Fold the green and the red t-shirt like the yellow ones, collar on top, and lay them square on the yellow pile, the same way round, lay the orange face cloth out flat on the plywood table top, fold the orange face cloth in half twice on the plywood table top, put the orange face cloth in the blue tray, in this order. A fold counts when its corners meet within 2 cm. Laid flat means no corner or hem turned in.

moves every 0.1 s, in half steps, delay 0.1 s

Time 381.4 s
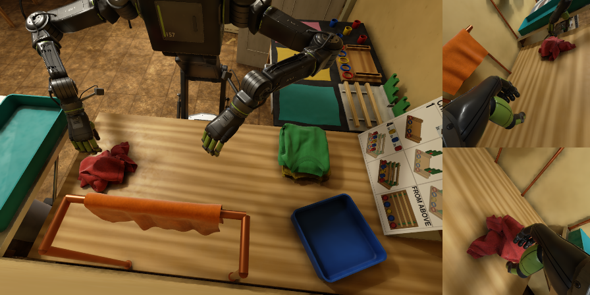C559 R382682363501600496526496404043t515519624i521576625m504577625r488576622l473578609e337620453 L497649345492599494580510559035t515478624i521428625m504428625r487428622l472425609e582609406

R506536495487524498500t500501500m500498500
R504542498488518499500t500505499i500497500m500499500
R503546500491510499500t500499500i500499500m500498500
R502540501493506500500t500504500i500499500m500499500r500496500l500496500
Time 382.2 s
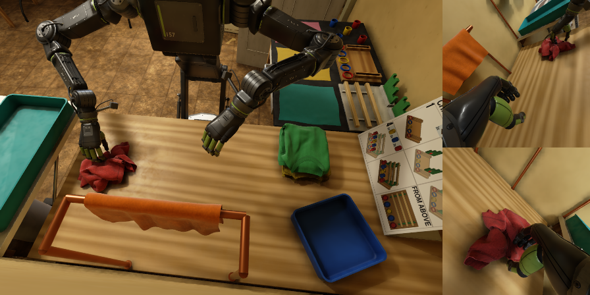C559 R383695361502599486512485402039t515520624i521573625m504574625r488574622l472576609e339628453 L498649345492599494580510559035t515478624i521428625m504428625r487428622l472425609e582609406

Ri500500501
Rm500499501
hold
R499506504i500501500
Rm500499500
hold
R499506502502500501500
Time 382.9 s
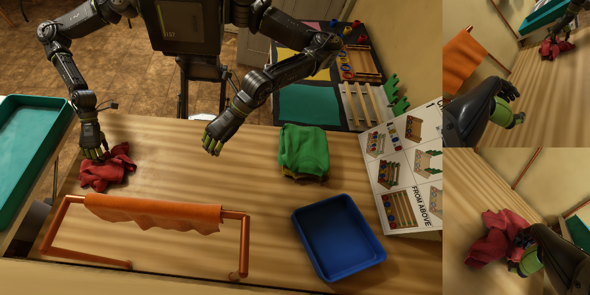C559 R383695361502599485512485402039t515520624i521573625m504574626r488574622l472576609e339628453 L498649345492599494580510559035t515478624i521428625m504428625r487428622l472425609e582609406

hold
R499506504
Rt500502500i500499500m500497499r500498500l500498500
Rt500504500i500498500m500498500r500494500l500493500
Rt500502500r500498500l500498500
R499508504t500503500i500498500m500499500r500495500l500495500
Rt501508498i500495499m500497499r500496500l500497500
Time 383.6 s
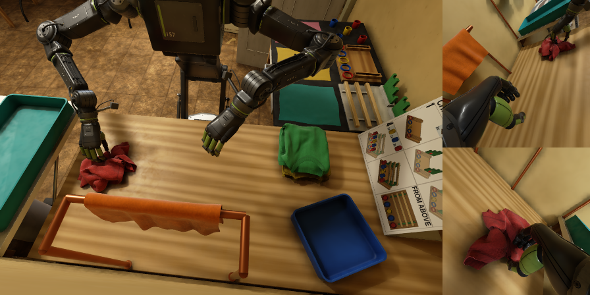C559 R383695361502599485512485402034t515523624i521572625m504572625r488570622l472572609e339628453 L498649345492599494580510559035t515478624i521428625m504428625r487428622l472425609e582609406

R499506504t501515497i500491499m500495499l500496500
Rt502521494i499488497m500494498
R499506504t502522493i499486497m500492498r500498500l500498500
R499506504t501514495r500497500l500496500
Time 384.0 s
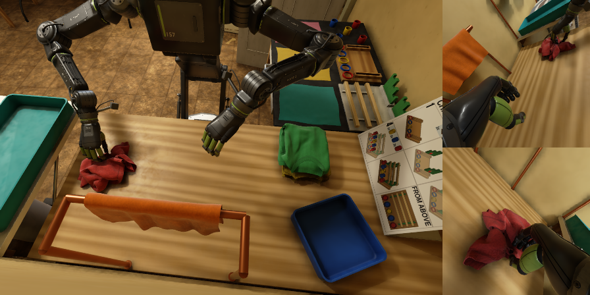C559 R383696361502599485512485402011t517539620i521563623m504566624r488566622l472568609e339628453 L497649345492599494580510559035t515478624i521428625m504428625r487428622l472425609e582609406

Rt500505499i500494499m500495500r500496500l500495500
R502506504t500499502i500496500m500498501r500495500l500495500
Rt499495503i500498500r500496500l500496500
Rt499493503i500499501m500499501r500496500l500497500
